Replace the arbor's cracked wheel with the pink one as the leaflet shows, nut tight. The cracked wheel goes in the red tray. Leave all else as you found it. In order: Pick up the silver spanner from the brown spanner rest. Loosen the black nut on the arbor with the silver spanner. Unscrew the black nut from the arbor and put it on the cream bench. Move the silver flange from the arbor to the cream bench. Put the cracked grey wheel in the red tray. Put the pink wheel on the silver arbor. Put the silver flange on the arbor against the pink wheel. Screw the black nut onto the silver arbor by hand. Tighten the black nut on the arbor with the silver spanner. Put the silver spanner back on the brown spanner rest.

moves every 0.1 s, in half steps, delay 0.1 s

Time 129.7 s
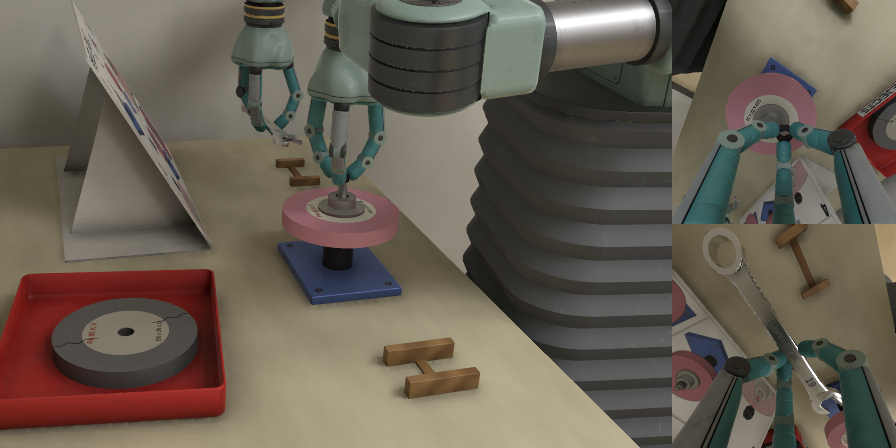C524 R474594555500600500576500435009t500495645i524512646m495503645e513530613 L505587489500600500487500401014t500516646i513493646m488493646e519536422

L504500510
hold
hold
hold
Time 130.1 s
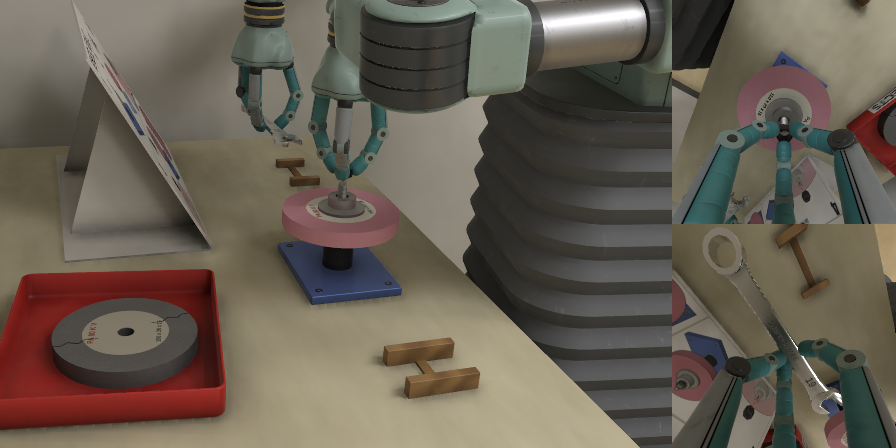C524 R474594554500600501576500435009t500495645i524512646m495503645e513530613 L506588492500600500487500401014t500516646i513493646m488493646e519536423

hold
L503502500499500501500
L503506500
L504512498
L504514498
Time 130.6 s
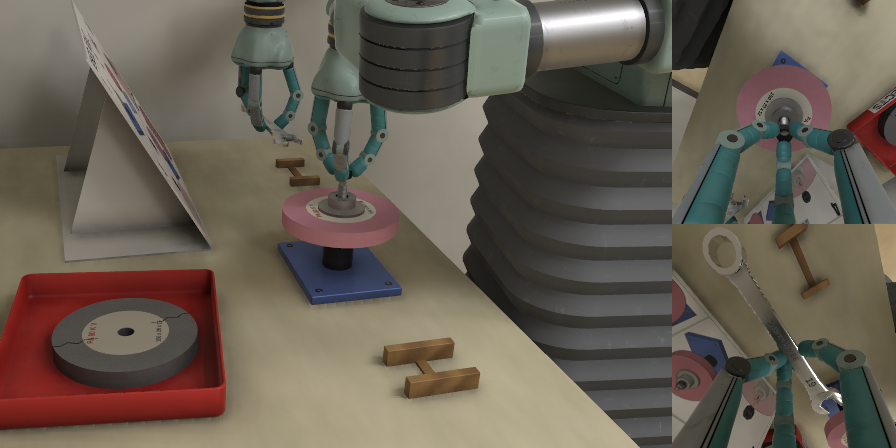C524 R474594555500600500576500435009t500495645i524512646m495503645e513530613 L506589492500600500487500401014t500516646i513493646m488493646e519537423

L504514498i486507492m512508493
L501514499
L501514499
L501514499
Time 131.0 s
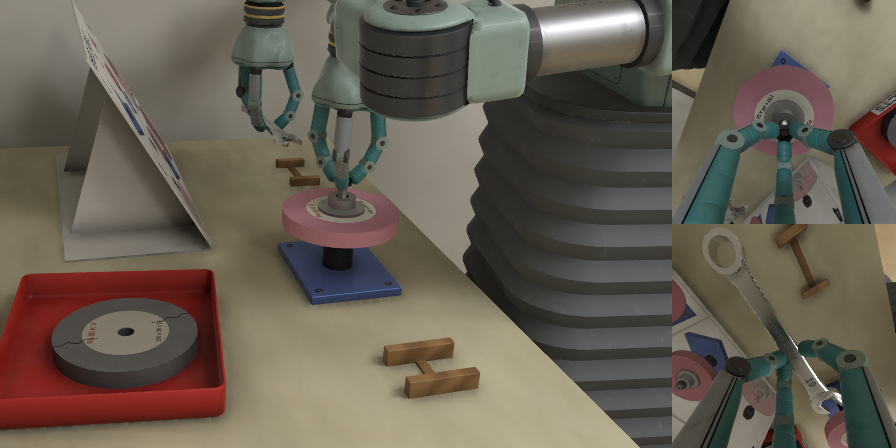C524 R474594554500600500576500435009t500495645i524512646m496503645e513530613 L506591492500600500487500401014t500516646i513493646m488493646e519538423

L504512498
hold
hold
hold
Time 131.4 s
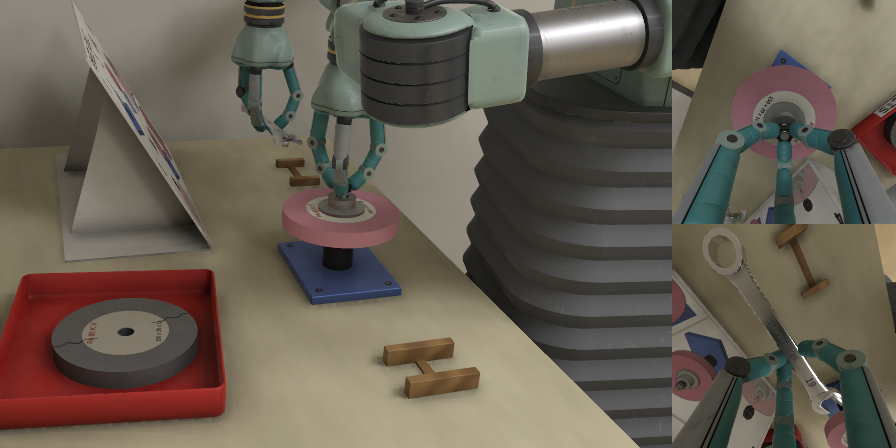C524 R474594554500600500576500435009t500495645i524512646m495503645e513530613 L506593492500600500487500401014t500516646i512493646m488493646e519540423

L503500497500544500500
L503500497499590499500
L503500497499630499500i488508493m513507493
L504500498500650500500
L504500498500656500500
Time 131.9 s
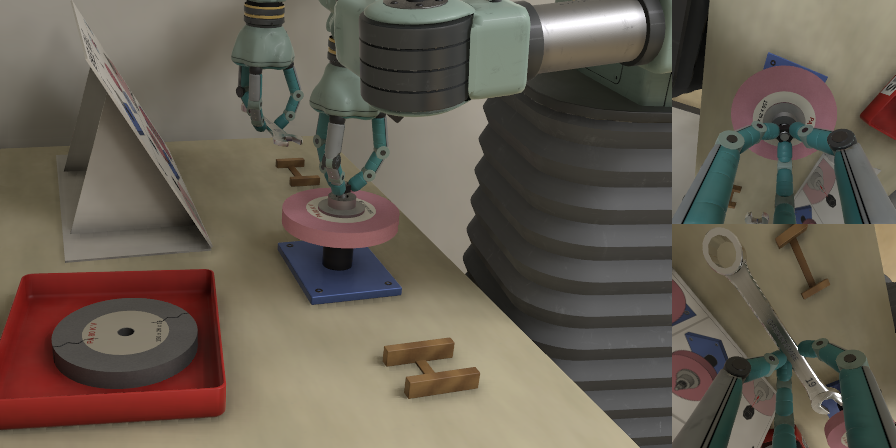C524 R474594555500600500576500435009t500495645i524512646m495503645e513530613 L506593492500600499448499414014t500516646i512492646m487494646e518535423

L503500497500658500500
L503500497500658500500
L503500497500660500500
L503500497500660500500
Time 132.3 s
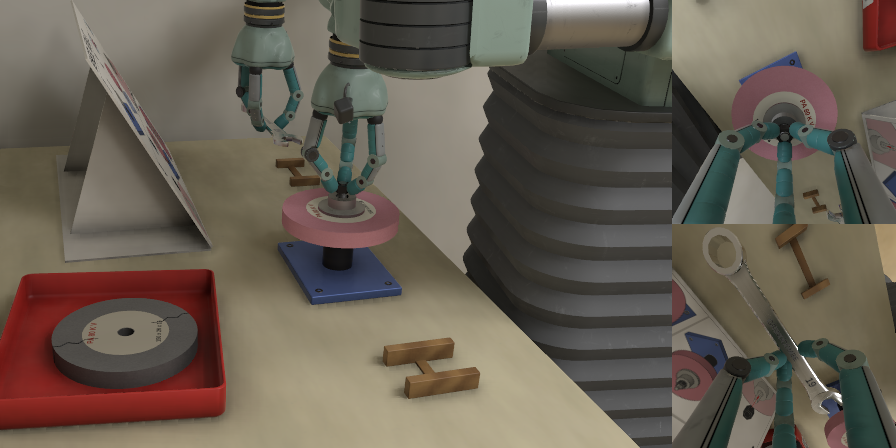C524 R474594554500600500576500435009t500495645i524512646m495503645e513530613 L506593492500600499405499468014t500516646i512493646m487494646e518529423

L503500497499660499500
L503498497499658499500
L503500497499658499500
L503500497500658500500
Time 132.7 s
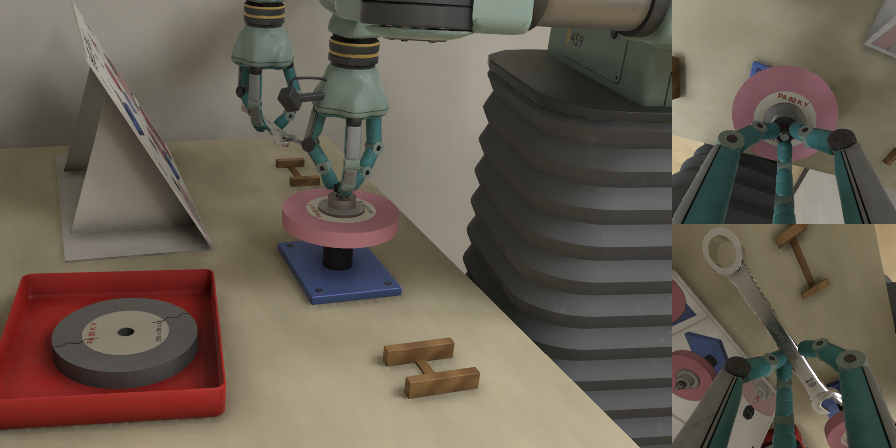C524 R474594554500600500576500435009t500495645i524512646m496503645e513530613 L506593492500600499412500547014t500516646i512493646m487494646e518522424

L503498497500658500500m514506493
L503498497501658499500
L503498497500658500500
L501500499499658499500
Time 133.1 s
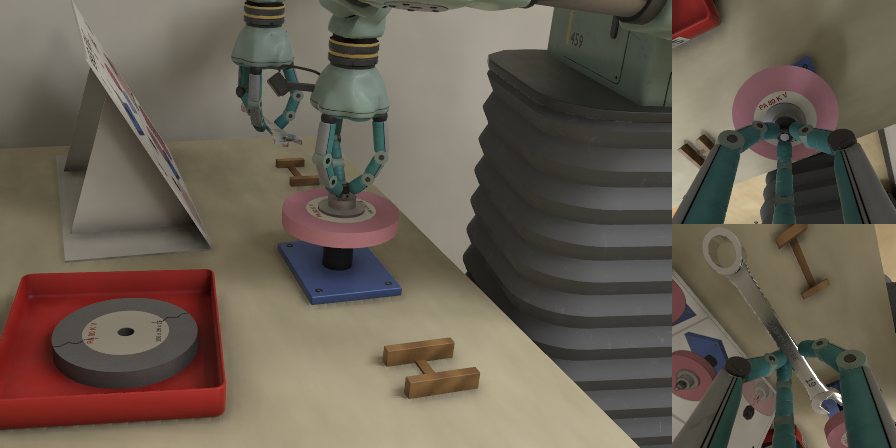C524 R474594555500600500576500435009t500495645i524512646m495503645e513530613 L506593492499600500474500596014t500516646i513493646m488493646e518516425

L501500499500658500500
L501498499499658499500
L501498499500658500500
L501498499500658500500
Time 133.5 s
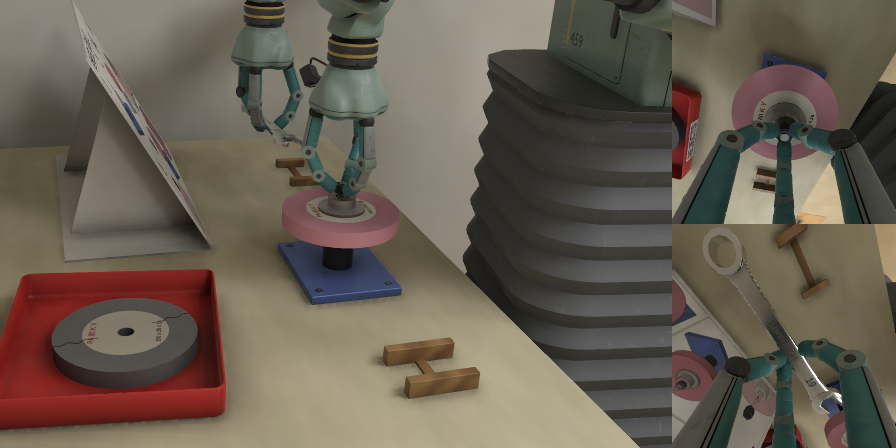C524 R474594554500600500576500435009t500495645i524512646m495503645e513530613 L506593492500600499552501586014t500516646i513493646m488493646e519510427

L501498499500658500500e502482507
L501498499500658500500
L501498499499652499500
L501498499499614499500
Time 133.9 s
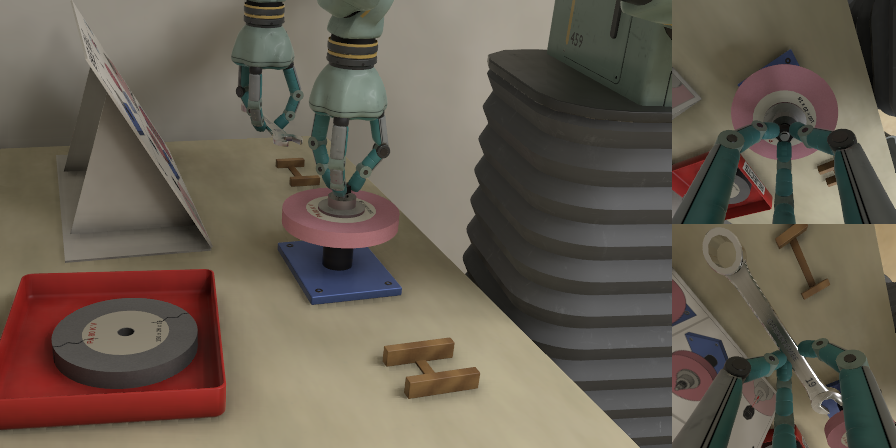C524 R474594555500600500576500435009t500495645i524512646m495503645e513530613 L505593492499600500598501522014t500516646i513493646m488493646e519507428

L501498499500570500500
hold
hold
hold
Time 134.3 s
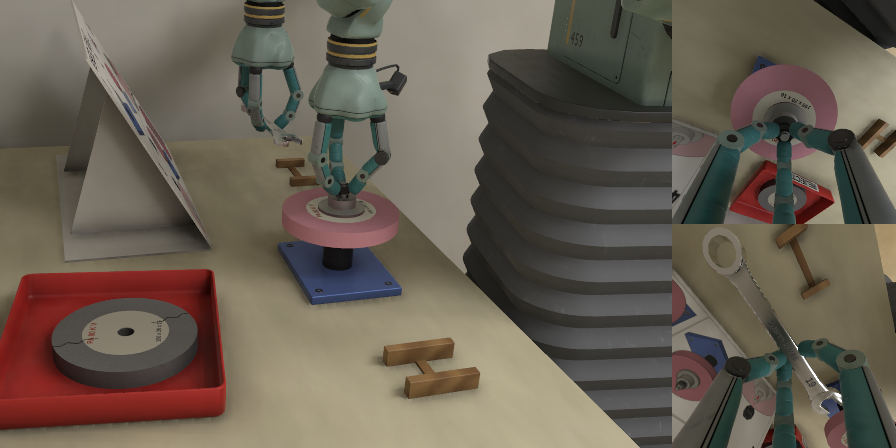C524 R474594555500600500576500435009t500495645i524512646m495503645e513530613 L505593492500600500596500473014t500516646i513493646m488493646e519505429

hold
L504498498500496500500t500492496i491506495m510505495
L504498498500484500500t500497499i497502499m503502499
L504498498500444500500t500501500i501500500m499500500
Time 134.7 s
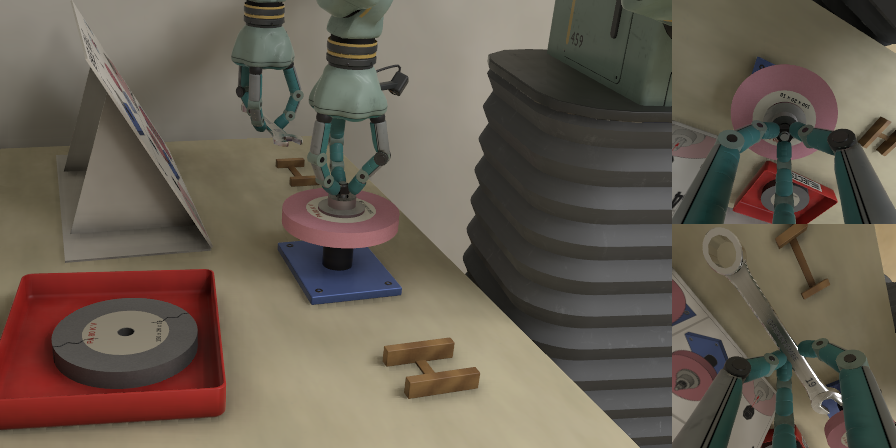C524 R474594554500600500576500435009t500495645i524512646m495503645e513530613 L505593492500600500596500472014t500516646i513493646m488493646e519505429

L504498498500400500500t500502500i502499500m498499500
L504498498500364500500t500503500i502498500m497499500
L504498498500344500500t500504500i503497500m497498500
L504498498501336501500m497499500
